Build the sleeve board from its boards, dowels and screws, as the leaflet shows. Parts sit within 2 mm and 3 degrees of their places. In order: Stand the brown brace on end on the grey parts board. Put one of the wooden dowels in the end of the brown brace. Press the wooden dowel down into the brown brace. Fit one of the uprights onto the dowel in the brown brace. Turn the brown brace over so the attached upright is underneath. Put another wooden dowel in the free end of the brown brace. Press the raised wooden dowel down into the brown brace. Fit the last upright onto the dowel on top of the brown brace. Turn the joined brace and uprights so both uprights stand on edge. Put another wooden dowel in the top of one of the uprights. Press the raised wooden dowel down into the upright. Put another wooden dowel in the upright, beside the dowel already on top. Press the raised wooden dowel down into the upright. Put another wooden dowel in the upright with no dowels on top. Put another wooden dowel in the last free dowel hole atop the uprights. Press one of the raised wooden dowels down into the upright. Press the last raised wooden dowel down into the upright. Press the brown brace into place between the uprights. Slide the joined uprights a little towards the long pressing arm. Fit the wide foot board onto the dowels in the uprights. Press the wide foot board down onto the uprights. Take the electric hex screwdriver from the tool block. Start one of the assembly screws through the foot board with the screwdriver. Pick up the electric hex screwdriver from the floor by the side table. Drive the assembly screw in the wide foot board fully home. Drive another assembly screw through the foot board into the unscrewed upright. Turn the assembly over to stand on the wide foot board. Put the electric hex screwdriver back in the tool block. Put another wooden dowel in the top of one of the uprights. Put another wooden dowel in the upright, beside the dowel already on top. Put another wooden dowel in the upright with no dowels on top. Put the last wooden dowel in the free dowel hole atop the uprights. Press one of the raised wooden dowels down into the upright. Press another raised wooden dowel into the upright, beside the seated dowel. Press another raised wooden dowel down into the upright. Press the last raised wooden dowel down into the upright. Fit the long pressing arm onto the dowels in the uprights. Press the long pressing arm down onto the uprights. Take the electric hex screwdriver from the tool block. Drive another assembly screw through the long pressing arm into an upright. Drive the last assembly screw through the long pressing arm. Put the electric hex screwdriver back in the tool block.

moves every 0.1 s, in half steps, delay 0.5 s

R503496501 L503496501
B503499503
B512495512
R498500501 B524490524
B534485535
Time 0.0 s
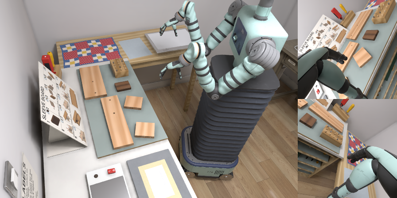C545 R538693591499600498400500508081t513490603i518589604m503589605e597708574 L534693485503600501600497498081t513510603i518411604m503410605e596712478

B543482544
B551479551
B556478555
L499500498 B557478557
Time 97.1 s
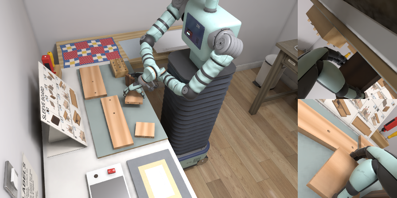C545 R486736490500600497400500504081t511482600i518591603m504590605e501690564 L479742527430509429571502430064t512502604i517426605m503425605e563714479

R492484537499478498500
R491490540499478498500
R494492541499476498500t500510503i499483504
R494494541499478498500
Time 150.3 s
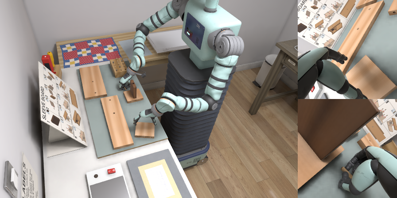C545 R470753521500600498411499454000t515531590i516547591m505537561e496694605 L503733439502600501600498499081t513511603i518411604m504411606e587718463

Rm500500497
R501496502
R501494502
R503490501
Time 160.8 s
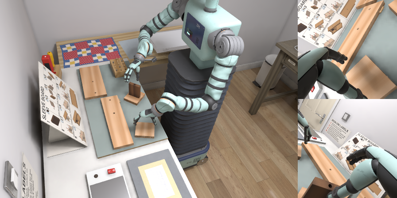C545 R482717501492586450435458437081t513491603i518587605m503587606e502700610 L503733439502600501600498499081t513511603i518411604m504411606e587718463

R504500500512494497500t500512500m500489500
R506502499517492497500t500506500i500494499m500488500
R506504499522492499500t500507500i500495500m500489500
R506504499525490499500i500495500m500495500
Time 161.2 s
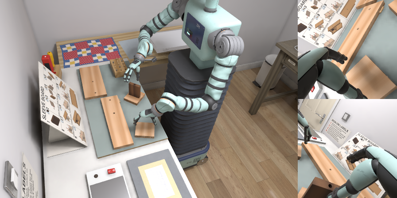C545 R482717501492587451435458436073t513497604i518582607m503585606e502700610 L503733439502600501600498499081t513511603i518411604m504411606e587718463

R506504499527488498500i500495500m500497500
R506502499526488496500t500499500i500499500
R508504498526488496500t500504500i500497500m500497500
R508504498527490498500t500499500i500499500m500499500
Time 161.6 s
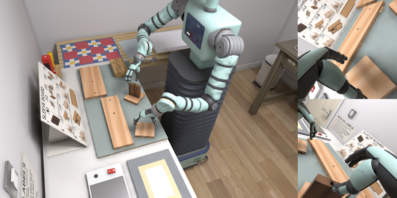C545 R483718501495593465439469427048t513510605i518571605m504569605e497695606 L502733439502600501600498499081t513511603i518411604m504411606e587718463

R508504498524492497500t500506499i500495499m500498499
R506504499520492498500t500499500i500499500m500501500
R504506500515494498500m500501500
R503508501m500501500
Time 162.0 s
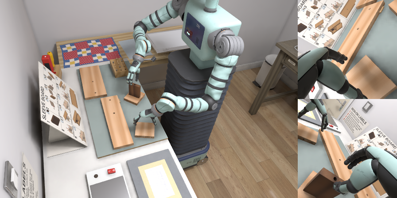C545 R484720501499599484446486417042t513512605i518568605m504566605e491688601 L502733439502600501600498499081t513511603i518411604m504411606e587718463

R503508501503498501500
R504508502
R502508503
R501508502
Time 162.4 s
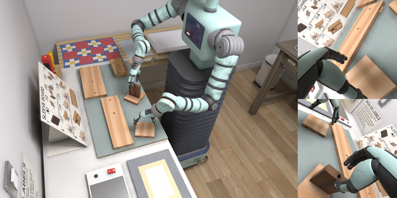C545 R485721501501600497450498414041t513513604i518566605m504566605e488684595 L503733439502600501600498499081t513511603i518411604m504411606e587718463

R501508502502500499500
R501508502
R501508502
R501508502
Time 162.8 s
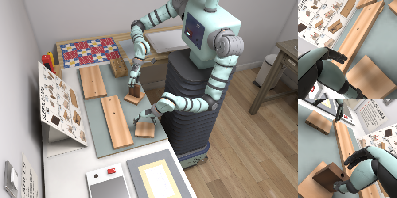C545 R485724501501600498451499413042t513512605i518567605m504567605e488685594 L503733439502600501600498499081t513511603i518411604m504411606e587718463

R503508501
R503508501
R501506502
R499502503
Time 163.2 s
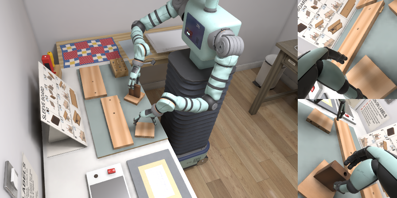C545 R485727501501600499451500413042t513512605i518567605m504567605e489685594 L503733439502600501600498499081t513511603i518411604m504411606e587718463

hold
hold
hold
hold
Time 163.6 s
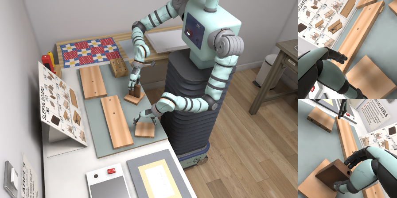C545 R485729501502600499451500413042t513512605i518567605m504567605e489687594 L503733439502600501600498499081t513511603i518411604m504411606e587718463

hold
R502498503
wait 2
R501496502t500502500i500498500m500499500
Rt500505500i500495500m500495500
Ri500495500
Rt500505500i500495500m500495500
Rt500504500i500495500m500495500
Rt500504500i500495500m500495500
Rt500504500i500495500m500495500
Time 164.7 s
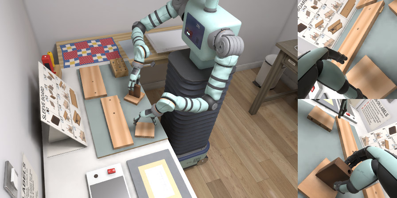C545 R485729501502600499451500413039t513514605i518565605m504565605e489687594 L503733439502600501600498499081t513511603i518411604m504411606e587718463

Rt500504500i500495500m500495500
Rt499505500i500495500m500495500
Rt499505500i500495500m500495500
Rt500505500i500494500m500495500
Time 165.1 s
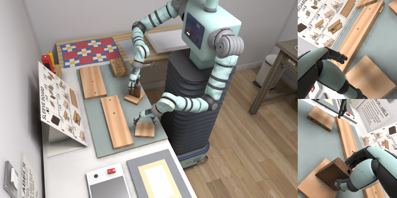C545 R485729501502600499451500413029t513518605i518560605m504560605e489687594 L503733439502600501600498499081t513511603i518411604m504411606e587718463

Rt500500499i500494500m500495500
Rt500503499i500498499m500499499
Rt501510497i500495497m500498498
Rt502517495i500493497m500497498
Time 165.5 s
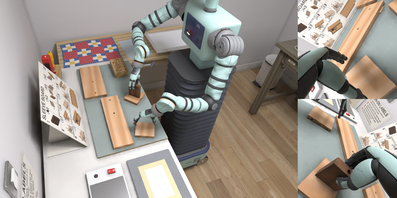C545 R485729501502600499451500413018t513523605i518554605m504554605e489687594 L503733439502600501600498499081t513511603i518411604m504411606e587718463

Rt502519494i499491496m500496498
Rm500495498
Rt501516495i499490496
hold
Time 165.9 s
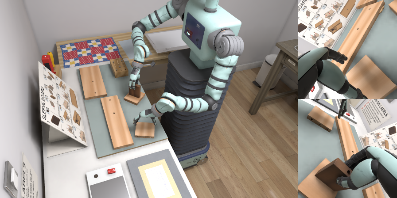C545 R485729501502600499451500413016t513523605i518550606m504551605e489687594 L503733439502600501600498499081t513511603i518411604m504411606e587718463

Ri500490497
hold
hold
hold
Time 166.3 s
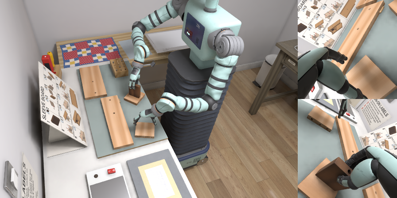C545 R485729501502600499451500413013t513526604i517551605m503552605e489687594 L503733439502600501600498499081t513511603i518411604m504411606e587718463

Rt501518494i500488496m500494498
R503494501500502500500t502520493i499487495e497494499
R503490501498508501500t502521492i499486494m500493497
R502488503498512501500
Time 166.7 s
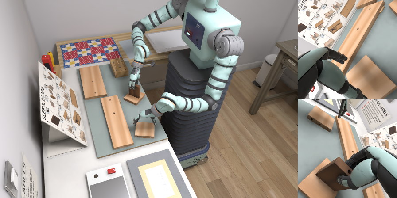C545 R485729501502600499451500413013t513526604i517551605m503552605e489687594 L503733439502600501600498499081t513511603i518411604m504411606e587718463

R502490503500518500500i500486495m501493497
R500490504500524500500
R499492505500526500500
R499494505500526500500
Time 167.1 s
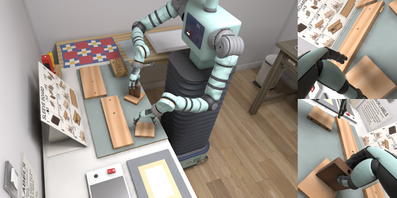C545 R485728501501600499448499414013t513526604i517551605m503551605e489686594 L502733439502600501600498499081t513511603i518411604m504411606e587718463

R499496505501528502500
R499498505501528502500
R499498505500528500500
R499496505500528500500
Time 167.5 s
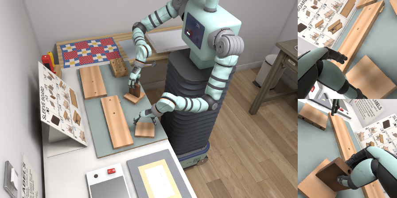C545 R485727502501600498435500424013t513526604i518551605m504552605e491688593 L503733439502600501600498499081t513511603i518411604m504411606e587718463

R499496505500528500500
R498496504500528500500e508510482
R499498503501526502500
R499500503501524502500
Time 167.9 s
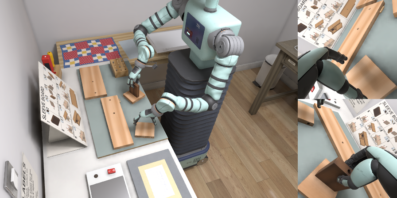C545 R485727503501600498422500438013t513526604i518551605m504552605e493691590 L503733439502600501600498499081t513511603i518411604m504411606e587718463

R501502502500520500500
R502504503500514500500
R502502503501508502500
R501500502
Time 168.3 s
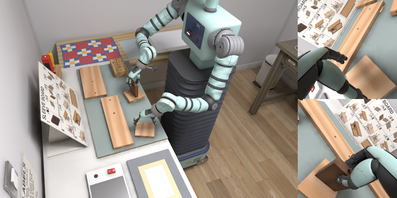C545 R484727504501600498410500456013t513526604i518551605m504552605e496694586 L503733439502600501600498499081t513511603i518411604m504411606e587719463

R501498502500502500500
hold
hold
hold
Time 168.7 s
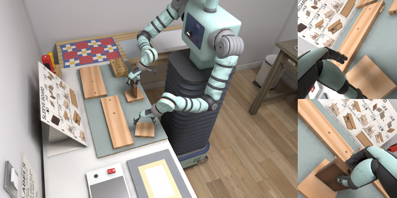C545 R484729504500600498405500469013t513526604i518551605m504552605e498697583 L503733439502600501600498499081t513511603i518411604m504411606e587719463

R501498502t501513496i499492497m500496498
Rt500502500i500498500m500499500
Rt500499500i500501500m500501500
Rt500499500i500502500m500502500
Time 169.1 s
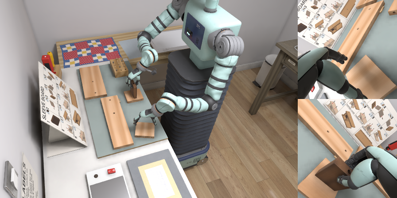C545 R484729504500600499405500470013t512526604i518550605m504552605e499697583 L503733439502600501600498499081t513511603i518411604m504411606e587719463

Rt500499500i500502500m500502500
Rt500498500i500503500m500503500
Rt501493500i500508500m500507500
Rt501488500i500513500m500512500
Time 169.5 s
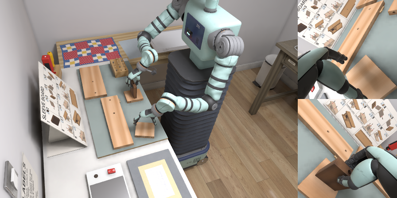C545 R484729504500600499405500470015t512524605i518551606m504552605e499697583 L503733439502600501600498499081t513511603i518411604m504411606e587719463

Rt501489500i500512500m500512500
Rt500493500m500508500
hold
hold
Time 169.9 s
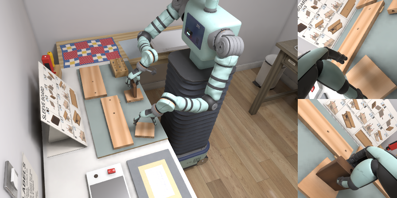C545 R484729504500600499405500470020t512522605i518554606m504555605e499697583 L503733439502600501600498499081t513511603i518411604m504411606e587719463

hold
hold
hold
hold
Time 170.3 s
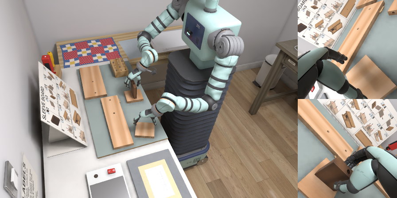C545 R484729504500600499405500470044t513511605i518567606m504567605e499697583 L503733439502600501600498499081t513511603i518411604m504411606e587719463

R502496503
R504492502
R503486501
R503476501
R501466502498498501500
R498460501498494501500
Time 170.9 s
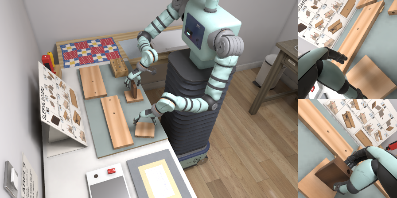C545 R484729504500600499405500470044t513511605i518567606m504568605e499697583 L503733439502600501600498499081t513511603i518411604m504411606e587719463

R493464500500488500500
R485478497500478500500
R479488496500472500500e470466520
R476492495500472500500
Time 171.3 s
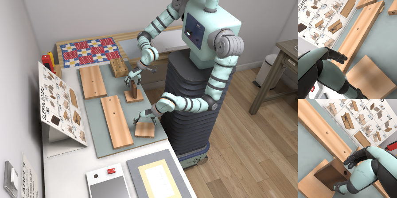C545 R484724504500600498405499470044t513511605i518567606m504568605e498696583 L503733439502600501600498499081t513511603i518411604m504411606e587719463

R479492496500472500500
R483492498500476500500
R487492498500482500500
R492496498499490498500
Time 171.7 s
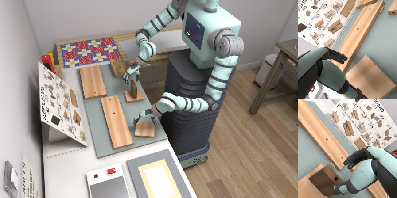C545 R480719502500600498412499453044t512511605i518567606m504568605e494691585 L503733439502600501600498499081t513511603i518411604m504411606e587718463

R496496500497494499500
hold
R501498502500500500500
hold
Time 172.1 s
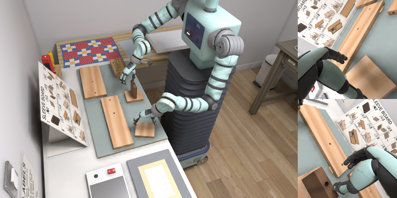C545 R476718501500600499420500440044t512511605i518567606m504568605e490687587 L503733439502600501600498499081t513511603i518411604m504411606e587718463

hold
Ri499501500
Rt500496500i499506500m500493497
Rt500489501i497513501m500481487
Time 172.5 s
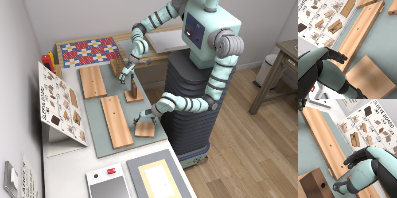C545 R475718501501600498422500438044t512511605i518567606m504568605e490687588 L503733439502600501600498499081t513511603i518411604m504411606e587718463

Rt500483500i496518499m501473471
Rt500483498i496516497m501476462
Rm501487474
hold
Rt500497499m500499495
Rm500500496
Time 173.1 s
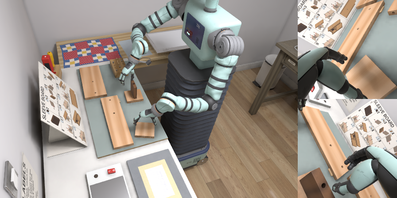C545 R475718501501600498422500438049t512504605i516577607m504555598e490687588 L503733439502600501600498499081t513511603i518411604m504411606e587718463

hold
hold
hold
hold
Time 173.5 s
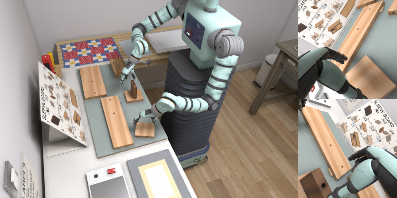C545 R475718501501600498422500438059t512491603i513589604m505536567e490687588 L503733439502600501600498499081t513511603i518411604m504411606e587718463

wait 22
R501498502500498500500t500510502i499490502
R500498500501494502500i499489502
R496498500501488502500t500509501i500490501
R493500500499482503500t500505500i500494500
R490500499499474503500t500503500
R487500498501470502500t501500500
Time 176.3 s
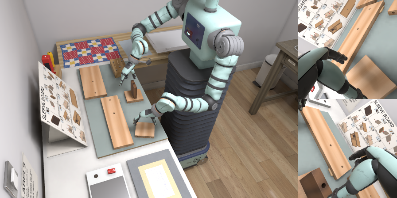C545 R475718501501600498422500438061t512489603i513589604m505537563e490687588 L503733439502600501600498499081t513511603i518411604m504411606e587718463

R487500498499468503500t500506501i500492501m500500499
R487500498499468503500t500502500i500499500
R486500496499468503500t500505500i501495500
R486500496499468503500t500512500i501489500m501500498
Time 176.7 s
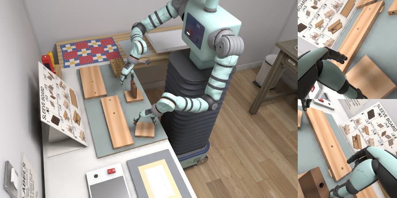C545 R474719500499600499429499429044t513500605i513577605m505537563e489685590 L503733439502600501600498499081t513511603i518411604m504411606e587718463

R486500499501466502500t500499500i500503500m501500500
R486500499501466502500m500500501
R487502498499468503500t500494499
R487502498499468503500
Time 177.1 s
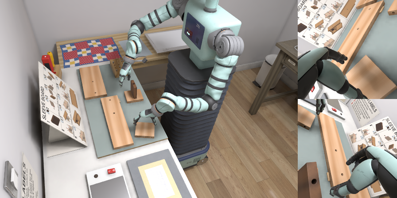C545 R470720499498600499449498414039t513503605i512573606m505537562e487682592 L503733439502600501600498499081t513511603i518411604m504411606e587718463

R490508499500468504500
R495518499500468504500
R496524500501466502500
R496526500501466502500
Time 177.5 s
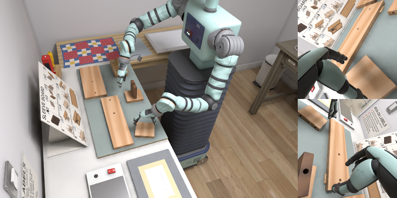C545 R466721497496600499476498403039t513504605i513575606m505536562e485679592 L502733439502600501600498499081t513511603i518411604m504411606e587718463

R495526499500468504500
R496528498500468504500
R496544498501474502500
R498556497501482502500
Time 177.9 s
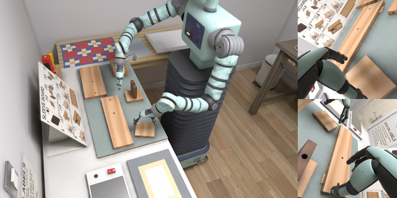C545 R464725496494600498501498400040t513503604i513576605m505537563e485679590 L503733439502600501600498499081t513511603i518411604m504411606e587718463

R499554498501490502500
R501544502
R502530503
R504516502
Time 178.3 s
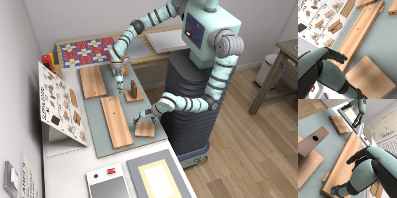C545 R462731495493600497522499403040t513503604i513576605m505537563e488682584 L503733439502600501600498499081t513511603i518411604m504411606e587718463

R501504502
hold
hold
hold
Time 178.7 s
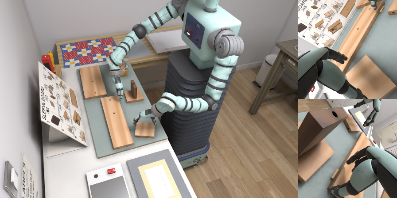C545 R462743494493600497529499404040t513503604i513576605m505537563e491686580 L503733439502600501600498499081t513511603i518411604m504411606e587718463

hold
R504498502
R505500504
R505504504
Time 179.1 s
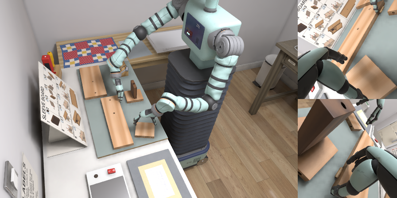C545 R462744494493600497529499404040t513503604i513576605m505537563e491686580 L503733439502600501600498499081t513511603i518411604m504411606e587718463

R505506504
R505508504
R504508502
R503508501
R502506503
R500502507
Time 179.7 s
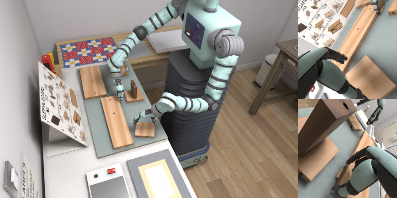C545 R463746494493600497528499404040t513503604i513576605m505537563e492687581 L503733439502600501600498499081t513511603i518411604m504411606e587718463

R497500511
R498498513
R498496513
R498496513
